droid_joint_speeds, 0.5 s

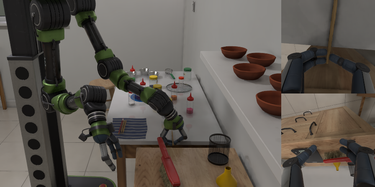R joints 45 -14 130 -19 -71 -126, 352 -502 140, 37 -8 -92, 5 100 -7, 59, tips 0 -39 145, 12 38 147, -12 38 147. L joints -42 31 53 -32 -57 -124, 566 -154 -6, 0 0 -100, 100 3 0, 4, tips 0 10 129, 12 -10 131, -12 -11 130. Torso joints 618. Base. Camera 507 -1347 728, -7 93 -37, 100 7 -1

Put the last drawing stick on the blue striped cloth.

[0.00, 0.00, 0.00, 0.00, 0.00, 0.00, 0.53, 0.000, 0.000, 0.000, 0.000, 0.000, 0.000, 0.000, 0.000, 0.000, 0.00, -0.01, 0.06, 0.02, -0.04, -0.03, 1.00, 0.000, -0.002, 0.001, 0.000, 0.000, 0.000, 0.000, 0.000, 0.000, 0.000, 0.000, 0.000, 0.000]
